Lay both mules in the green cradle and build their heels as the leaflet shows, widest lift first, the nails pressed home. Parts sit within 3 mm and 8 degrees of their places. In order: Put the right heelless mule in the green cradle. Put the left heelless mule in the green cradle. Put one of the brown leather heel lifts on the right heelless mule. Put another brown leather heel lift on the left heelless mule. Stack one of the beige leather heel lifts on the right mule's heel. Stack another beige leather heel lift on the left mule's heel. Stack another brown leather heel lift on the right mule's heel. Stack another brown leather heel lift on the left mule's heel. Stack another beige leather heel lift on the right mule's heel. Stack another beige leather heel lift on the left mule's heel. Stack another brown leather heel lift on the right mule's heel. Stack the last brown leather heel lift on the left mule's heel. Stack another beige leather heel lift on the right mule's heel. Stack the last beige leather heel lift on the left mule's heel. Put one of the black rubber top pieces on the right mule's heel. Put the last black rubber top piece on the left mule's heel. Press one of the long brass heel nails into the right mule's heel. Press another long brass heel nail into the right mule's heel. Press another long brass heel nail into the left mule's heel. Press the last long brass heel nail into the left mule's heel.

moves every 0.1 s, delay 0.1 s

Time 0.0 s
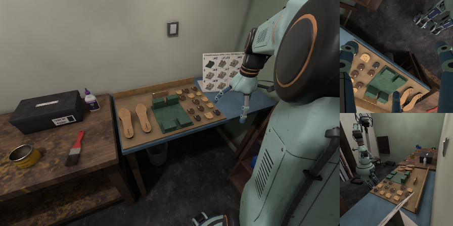C542 R569596367501600501415501447142t500418647i571541647m429541647e544513286

hold
B502498499
B507495497
B513489495
B520483492
B526478490
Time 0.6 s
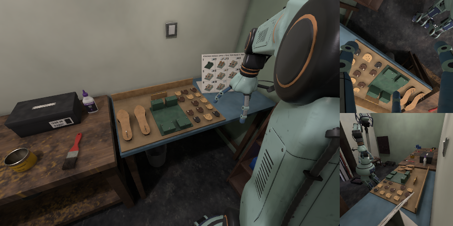C542 R569596367501600501415501447142t500418647i571541647m429541647e544513285

B531474487
B535470485
B538467484
B541465483
B543464483
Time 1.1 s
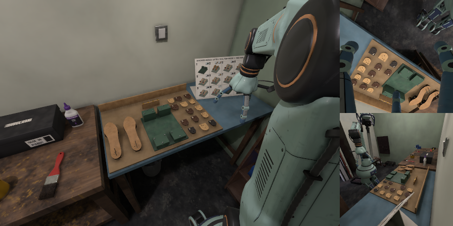C542 R569596367500600501415501447142t500418647i571541647m429541647e544513286

B544463482
B543464482
B540466483
B539467484
B535470486
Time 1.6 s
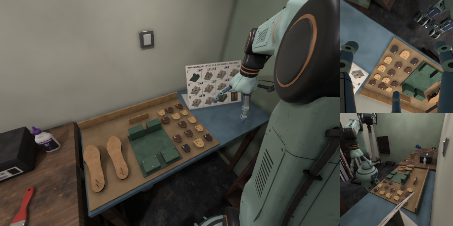C542 R569596367500600501415501447142t500418647i571541647m429541647e544513286

B531473487
B526478489
B520483492
B514488495
B507494497
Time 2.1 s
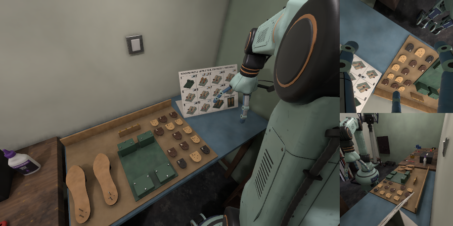C542 R569596367500600500415501447142t500418647i571541647m429541647e544513285

hold
hold
hold
hold
hold
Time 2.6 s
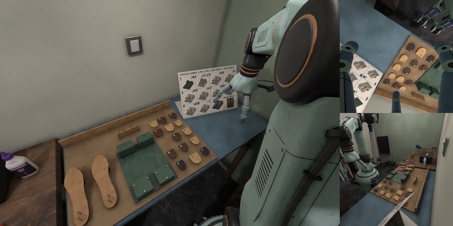C542 R569596367501600501415501447142t500418647i571541647m429541647e544513286

R490503495501500500500t500512500i490494500m510494500
R478506489502500501500
R466509483503499501500t500511499i491495499m509495499
R459511480504499502500t500507499i491495499m509495499
R455512478504499502500t500506500i490495500m510495500
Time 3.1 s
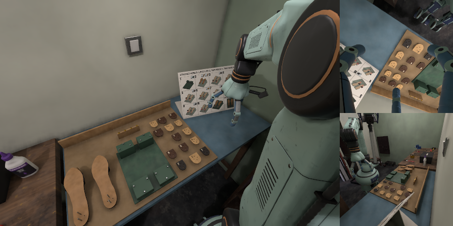C542 R556600360499600505416502446120t500432646i559534647m441534647e541511276

R453513477504499502500t500505500i489494500m511494500
R453513477504499503500t500506500i491495500m509495500
R453513476504499503500t500507500i496497500m504497500
R453513477504499503500t500508500i497498500m503498500
R453512478504499503500t500499500i496498500m504498500
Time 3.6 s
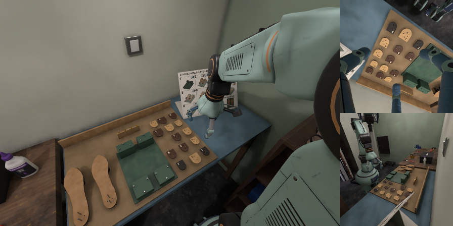C542 R530607348495599513417503445096t500442647i548527647m452527647e541509261

R454513477504499502500t500508500i483490498m517490498
R454513477504499502500t500503500i499500500m501500500
R453513477504498503500t500505500i498499500m502499500
R453513478504498503500t500501500i508505501m492505501
R453513477504499503500t500501500
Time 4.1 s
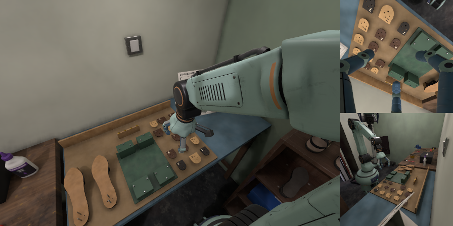C542 R505614336492597521418506443084t500447647i542524647m458524647e547509258

R452513477503499503500t500499500
R452513477503499503500t500499500
R453514478504499503500
R453514478504499503500
R452514477504498503500
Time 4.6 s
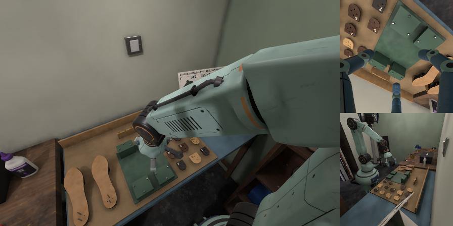C542 R479622323488595528418507443090t500447647i546527647m454527647e544509266

R452513478504498503500
R452514477504499503500
R452514477504499503500
R451514478504499502500
R452515479504499502500
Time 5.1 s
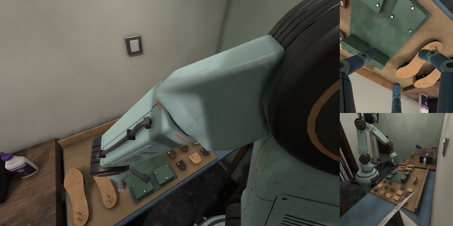C542 R457628312484592534419508441090t500447647i546527647m454527647e531511273

R452518481504498503500
R457524488504498503500
R464530495503499502500
R475530502
R486524507
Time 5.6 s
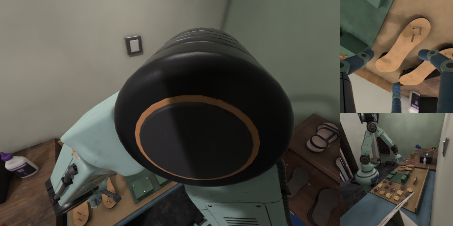C542 R434642305481590540420509440090t500447647i546527647m454527647e503521275

R495513506
hold
hold
R496508504
R491516507
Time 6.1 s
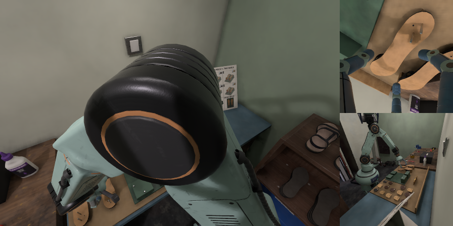C542 R432645306480590540420509440090t500447647i546527647m454527647e500523276

R490521508
R492520508
R495517507
R497513506
hold
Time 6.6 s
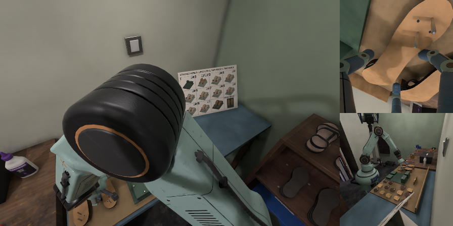C542 R428656311480590540420509440090t500447647i546527647m454527647e491530279

R500502501
hold
R500500500
Rt500510500i492495500m508495500
Rt500511500
Rt500511500m508495500
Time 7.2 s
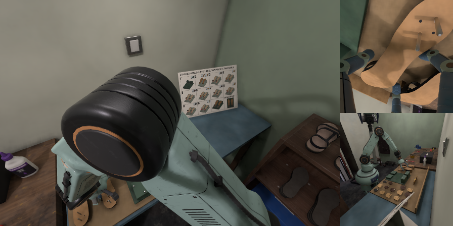C542 R428657311480590540420509440087t500448647i545526647m455526647e490530280

Rt500509500
Rt500509500i497498499m505496499
Rt500510500i496496499m505495499
Rt500511499i495494499m505493499
Ri496492499m503492499
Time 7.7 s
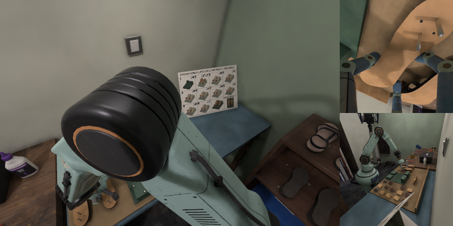C542 R428657311480590540420509440069t500458648i537524647m465522646e490530280

Ri496490499m500492500
Ri495490499m498494500
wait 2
R500492500
R500483500
R500472500
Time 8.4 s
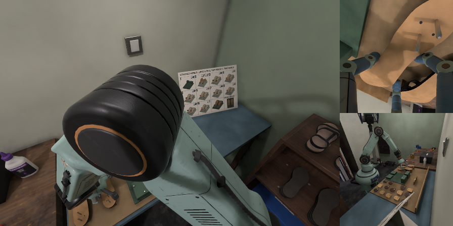C542 R428654311480590540420509440068t500458648i536523647m465521647e491529279

R503465501
R512464506
R524470512
R534482518
R540494521
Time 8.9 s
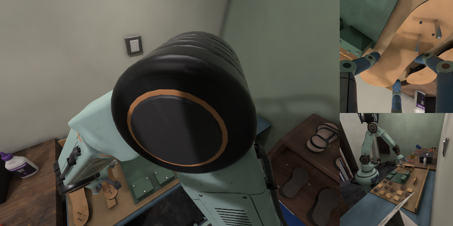C542 R437637316480589540420509440068t500458648i536523647m465521647e508519278

R542500522
R543501522
R543500522
R544500522
R543500522
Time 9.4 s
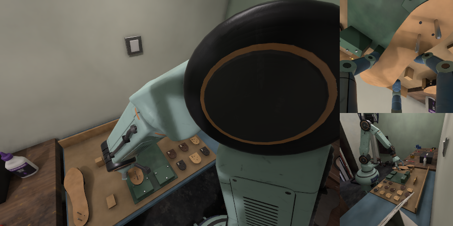C542 R460638328480590540420508440068t500458648i536523647m464521647e522514279

R542500522
R541503521501501500500
R538507519
R526513513
R512518507
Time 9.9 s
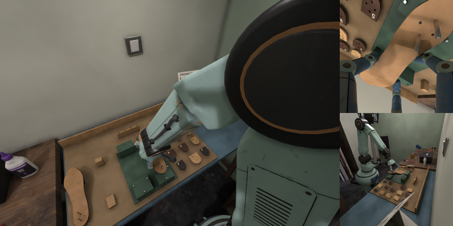C542 R480641338479589540420508440068t500458648i536523647m464521647e528513280

R503513503
R500505500
hold
hold
hold
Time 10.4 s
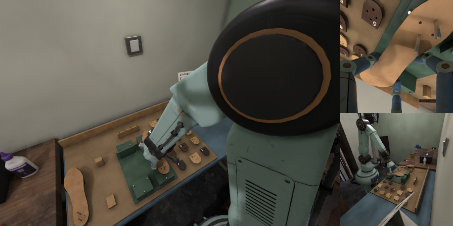C542 R481644339480589540420509441068t500458648i536523647m464521647e526514283

hold
R497506499501498499500
R495512498501496499500
R496513498
R499510499
R500509499
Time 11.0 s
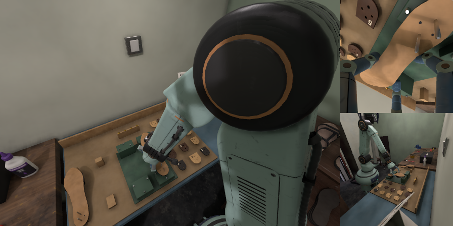C542 R480649338479589540422510438068t500458648i536523647m464521647e522516286

R500508500
R500505500
hold
hold
Rt500508499i502499500m499500500
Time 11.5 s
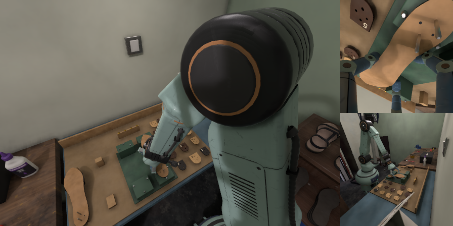C542 R480652338479589540422510438069t500458648i536524647m464522647e520517288

Rt500503500i501500500
Rt500499500i501500500m499500500
Rt500496500i502500500m497501500
Rt500494500i505501500m495502500
Rt500489499i511503500m489505500
Rt500493499i509503500m492504500
Rt500497499i506501500m496502500
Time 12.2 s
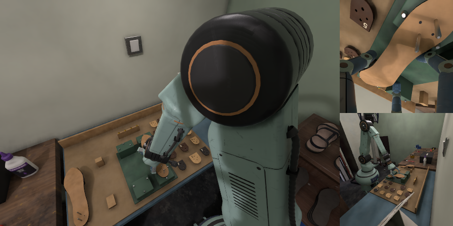C542 R480651338479589540422510438086t500447648i541526647m456526647e520517288

R500499499t500501499i506501500
R500491499m501499500
R499483499i507501500
R491478493i502500500
R481477487i499499500
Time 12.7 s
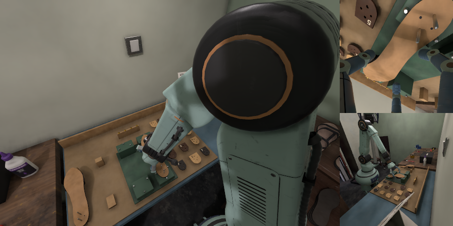C542 R478645337479589540422510438089t500448647i547526647m456526647e524515283

R470484479500501499500i497499500
R463493473
R459498470499501500500
R457498469
R459498471
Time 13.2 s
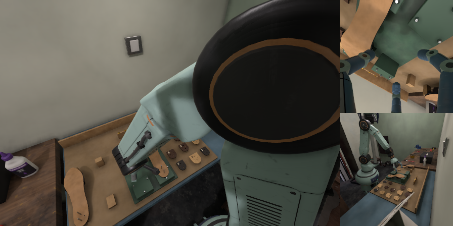C542 R461640324481589541421511439087t500448647i545525647m456526647e522514279

R458498470500501501500
R458498470
R458498470499501501500
R458498471
R458498470
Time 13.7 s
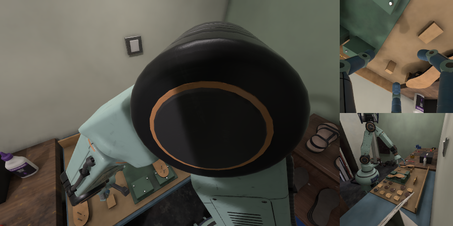C542 R436639306481589541420510441087t500448647i545525647m456526647e506519275

R458498470
R458498471500501501500
R459503475
R460510478499501501500
R470515488
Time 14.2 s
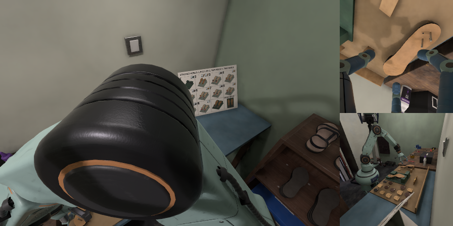C542 R414640291481589541419509443087t500448647i545525647m456526647e491527269

R483518499
R493513504
hold
hold
hold
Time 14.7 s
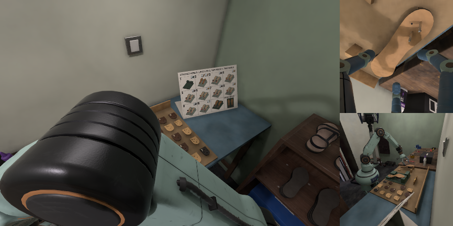C542 R409645291481589540419509442087t500448647i545525647m456526647e486532269

R497507504t500497500i503502500m497502500
R494515509t500496500
R493520511t500497500m497502500
R495520509
R496516507
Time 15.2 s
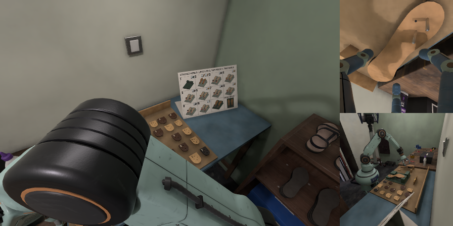C542 R407652295481589540419509442093t500445647i547527647m453527647e482535271

R497512506
hold
R500502501
hold
hold
Rt500512500i491495500m508495500
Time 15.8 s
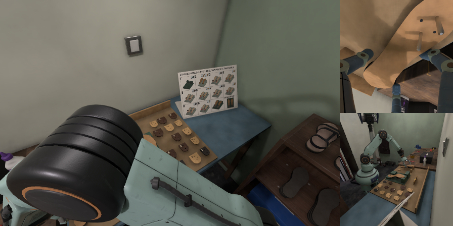C542 R406656297481589540419508442094t500445647i547527647m452528647e479539272

hold
Rt500512500i492495500m508495500
Rt500511499i494497499m508495499
Rt500512499i493495499m507494499
Rt500511499i493494499m507493499
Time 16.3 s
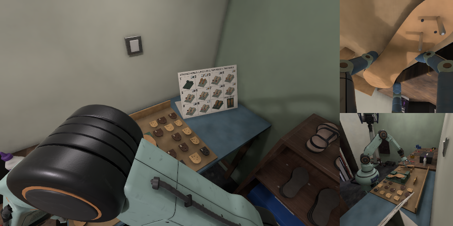C542 R406656297481589540419508442076t500455647i538523647m459527647e479539272

Ri494492499m505492500
Ri496492499
Ri498491499
hold
hold
R500493500
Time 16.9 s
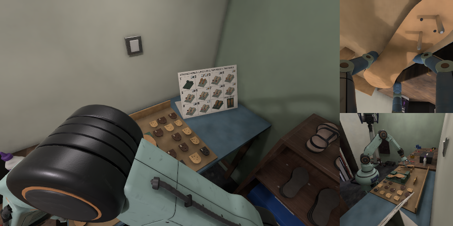C542 R406656297481589540419508442074t500454647i535521646m459526647e479539272

R500484500
R500472500
R502465501
R512465506
R524471512
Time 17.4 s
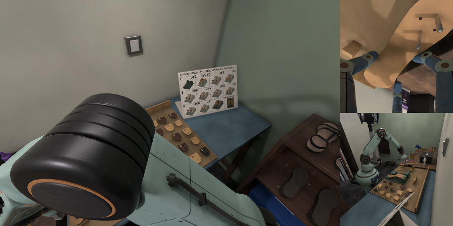C542 R407644297480589540419508442074t500454647i536520646m460526647e487531272

R534483518
R540494522
R541500522
R542500522
R543500522
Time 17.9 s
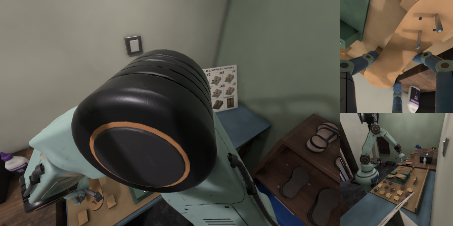C542 R426638308480589540419508442074t500454647i536520646m460526647e503521276

R542500522
R542500522
R542500522
R540503521
R538507520
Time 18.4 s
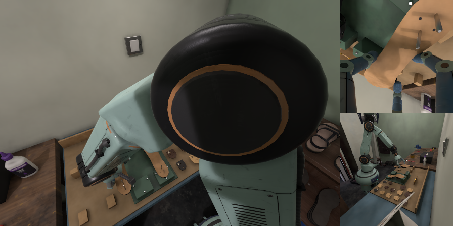C542 R447638319480589540419508442074t500454647i535520646m460526647e514517278

R526514514
R512518507
R504514502
hold
hold
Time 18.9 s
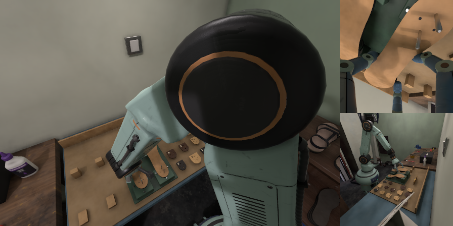C542 R458645325481589540419508442074t500454648i535520646m460526647e516517281

hold
R498506500501501500500
R497511500501502501500
R498512500
R500509500
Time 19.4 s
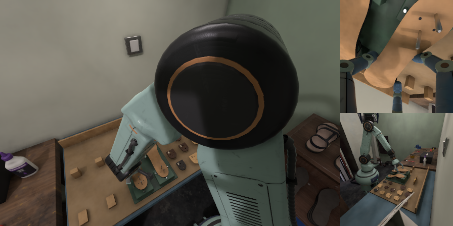C542 R458648325481589541418508444074t500454648i535520646m460526647e512518283

R501508500
R500507500
R500504500
R500502500
hold
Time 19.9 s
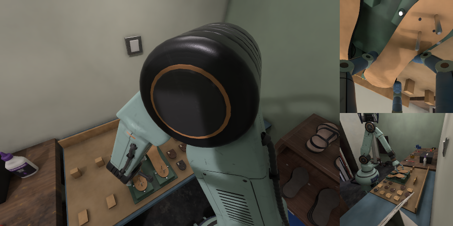C542 R458651325481589541418508444074t500454647i535520646m460526647e510520284

hold
Rt500508499i502501500m503494500
Rt500503500i501500500m501498500
Rt500499500i501500500m499500500
Rt500497500i502500500m497501500
Rt500495500i505502500m495502500
Rt500495499i510505500m493501499
Rt500497499i510505500m496500499
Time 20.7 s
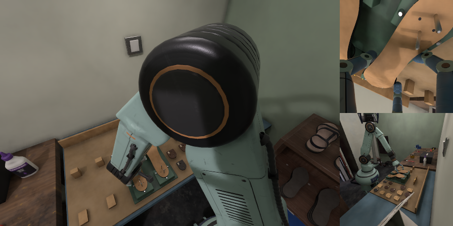C542 R458651325481589541418508444081t500450648i538522646m456528647e510520284

Rt500500499i505503500m500498499
R500499500m502498500
R500491500m502498500
R501483502499500500500
R506477511497502500500
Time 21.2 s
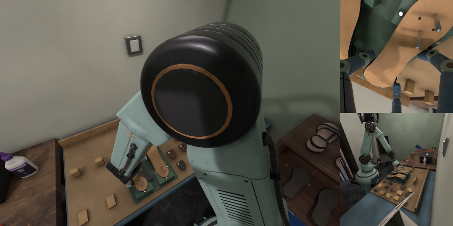C542 R458649325481589541418508444087t500449646i545526646m455527646e513518283

R510477523495504499500
R514485535492506498500
R517494543490508497500
R519499546490508497500
R519499546490508498500
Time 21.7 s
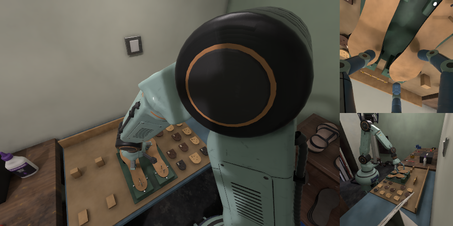C542 R465641342487594531412504452087t500449646i545526646m456526646e519518288

R520499546490509498500
R520499546490509497500
R520499546490508497500
R520499547490508497500
R520500547490509497500
